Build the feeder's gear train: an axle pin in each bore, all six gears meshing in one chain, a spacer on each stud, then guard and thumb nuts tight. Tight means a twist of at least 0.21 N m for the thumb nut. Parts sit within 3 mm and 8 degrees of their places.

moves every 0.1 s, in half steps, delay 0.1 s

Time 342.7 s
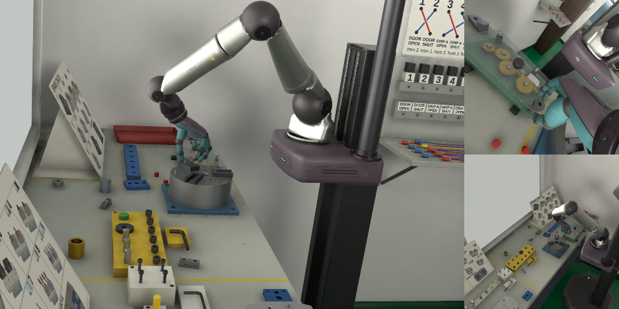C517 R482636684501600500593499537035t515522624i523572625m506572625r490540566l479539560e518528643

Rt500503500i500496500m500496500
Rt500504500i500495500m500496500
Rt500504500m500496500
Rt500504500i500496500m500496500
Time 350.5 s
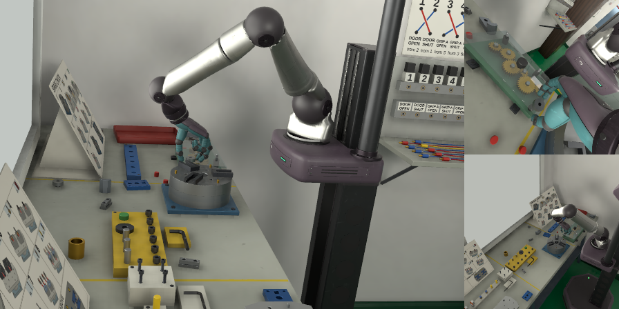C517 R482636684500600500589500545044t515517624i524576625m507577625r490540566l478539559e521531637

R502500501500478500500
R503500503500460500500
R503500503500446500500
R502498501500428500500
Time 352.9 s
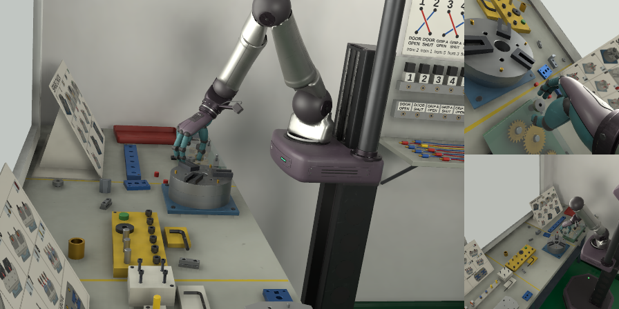C517 R482636684499600501427500432044t515517624i524576625m507577625r490540566l478539560e523520650

R501500506497372497500
R501500506498372499500
R499500504498372499500
R499500504498372499500
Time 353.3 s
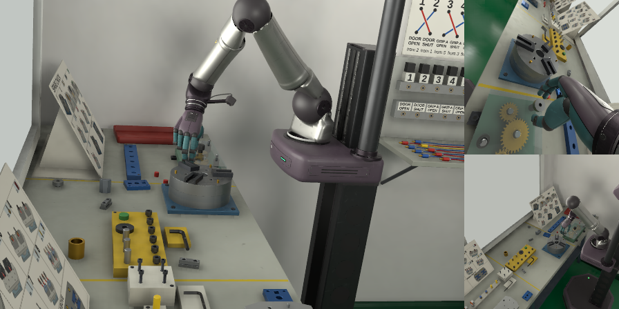C517 R482636684499600501491500400044t515517624i524576625m507577625r490540566l478539560e512526655

R500498503498372499500e480532481
R500500503501372498500
R500500500501372498500
R500500500501372498500
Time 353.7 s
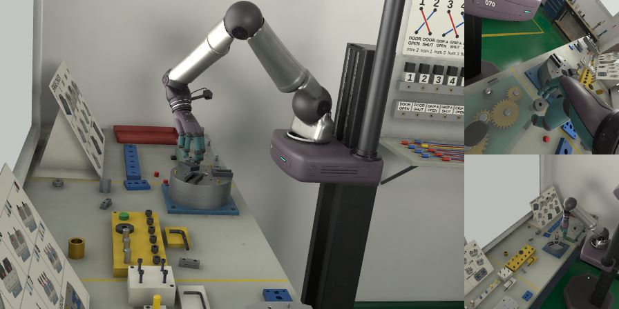C517 R482636684500600500559500419044t515517624i524576625m507577625r490540566l478539560e508530653

R501498498498372499500
R500498500498380499500
R500498500500390500500
R500498500500404500500e539508444
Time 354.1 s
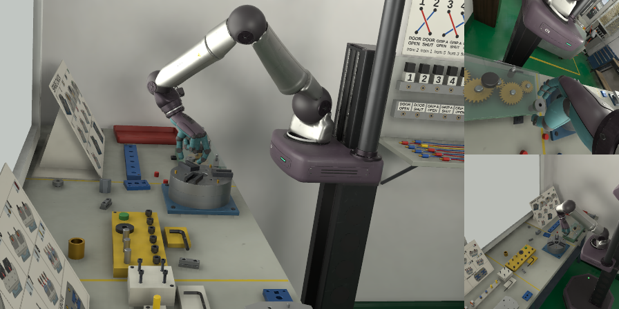C517 R482636684500600499597500477044t515517624i524576625m507577625r490540566l478539560e511532647

R500500500500420500500e540520432
R502500501501438498500e536530431
R502500501503454500500e531530440
R502500501502472501500e523526454
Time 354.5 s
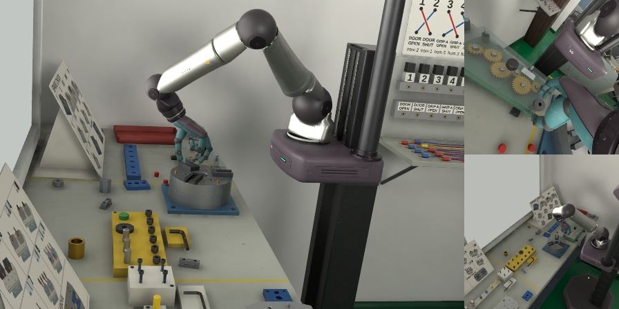C517 R482636684500600499597500525044t515517624i524576625m507577625r490540566l478539560e517534638

Re512522466
R503500503500494500500
hold
hold
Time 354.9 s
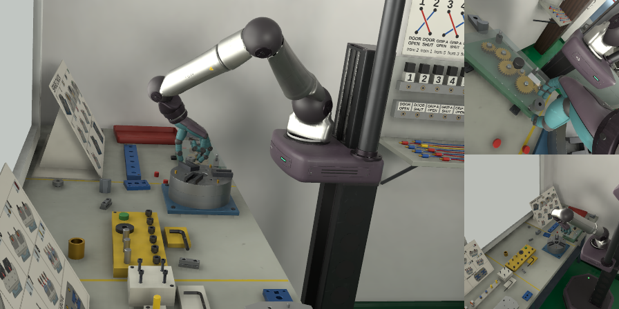C517 R482636684500600500593500537044t515517624i524576625m507577625r490540566l478539560e520537631

hold
R500500503t500505500i500495500m500495500
hold
Rt500501500i500499500m500499500
Rt500507499i499498499m499498499r500500499l501500499
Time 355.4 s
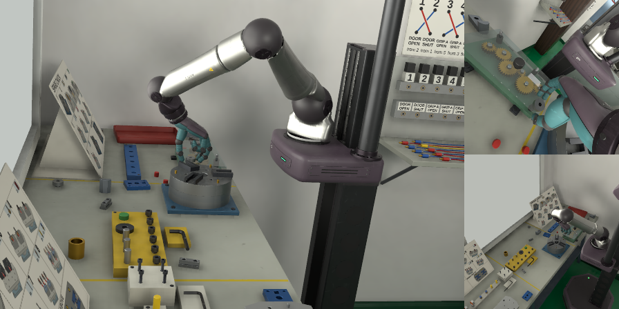C517 R482636684501600500593499538036t515521624i524572625m507572625r490540566l478539560e520538631

Rt500501500i500499500m500499500r500501500l501500500
Rt500505500i500496500m500497500r500500499l500500499
Rt501510498i500494499m500494499r500500497l500500497
Rt500502500i499500500m500499500r500499500l500499500
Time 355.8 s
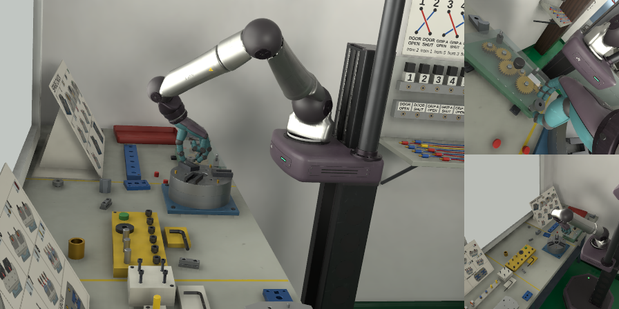C517 R482637684500600500593499538031t515524624i524570625m506571625r490540566l479539559e520538631

Rt500497501i500497501m500496501r500500501l500500501
R503498503m500497501l500500502
Ri500496500
Rt500499500i500494500m500495500
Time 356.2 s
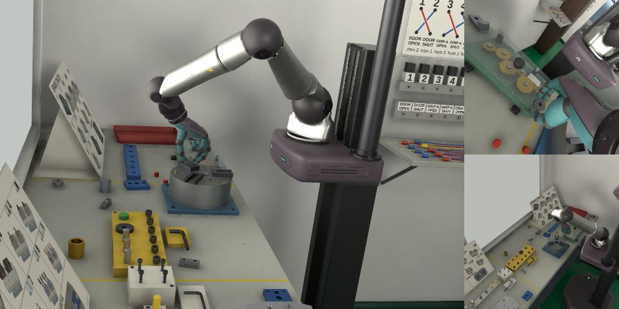C517 R482637684501600500593499538028t515524624i524568626m506567625r490540566l479539559e520538631

Ri500494500m500495500
Ri500499500m500495500
Rt500509498i499497498m500498498l500500499
Rt501519495i499493497m499494496r500500497l500500498
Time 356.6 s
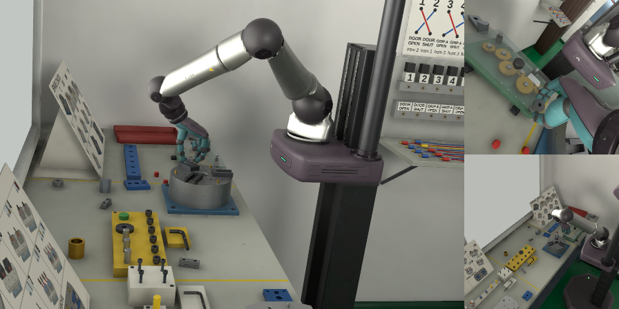C517 R482636684501600500593499538025t515523624i524564626m506563626r490540566l479539560e520538631

Rt503528491i498487495m499489494l501500497
Rt503528490i498485495m499486494r500500497
Rr500500497l501501497
Rt504526491i498484495r500500497
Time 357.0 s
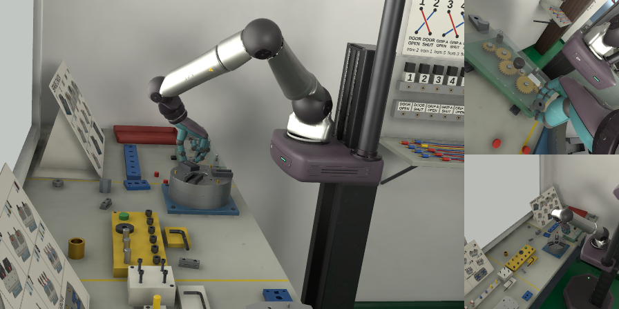C517 R482637684501600500593499538020t514528623i524564625m506563625r490540563l479539557e520538631

Rl500500498
Rr500500497l500500498
hold
hold
R500500503500510500500r500501498l500501498
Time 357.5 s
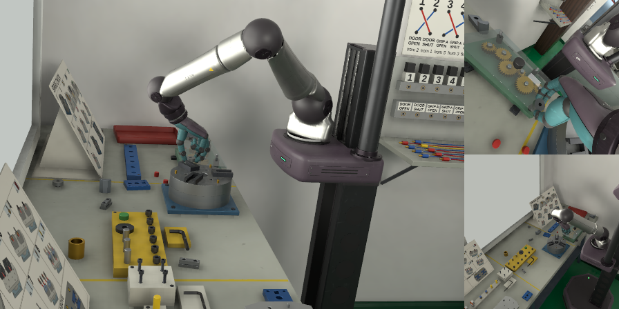C517 R482636684501600500593499538020t514528624i524563625m506562625r490540559l479540554e520538631

R500500503500520500500
R500500503500532500500
R500500503499544502500t504527490r499501499l500501499
R500500503499558502500
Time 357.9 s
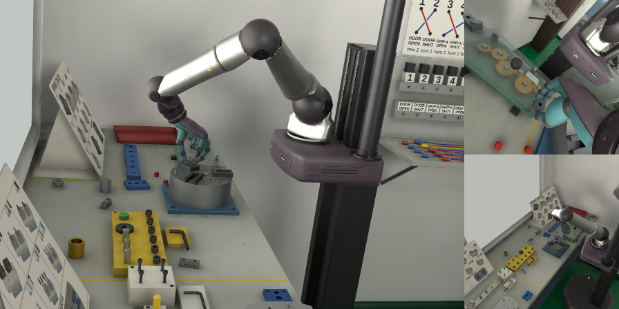C517 R482637684501600500596499527020t514528624i524563625m506563625r490541557l479541552e517539632

R500500503500570500500
R499498504500578500500r500501499
R499498504500582500500
R499498504499584502500
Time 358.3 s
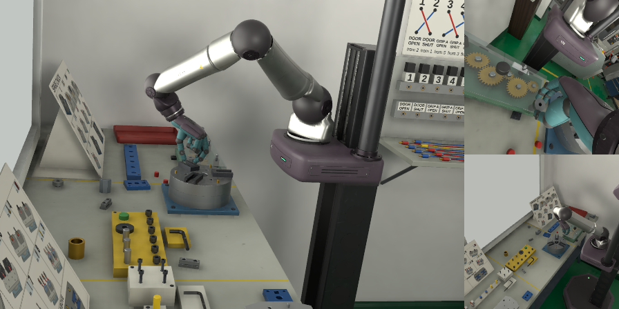C517 R482637684500600501600500495020t514528624i524563625m506563625r490542557l478542551e513540636

R501498506499584502500
R501498506499584502500
R501498506500584500500e480502527
R501498506500584500500e484500523
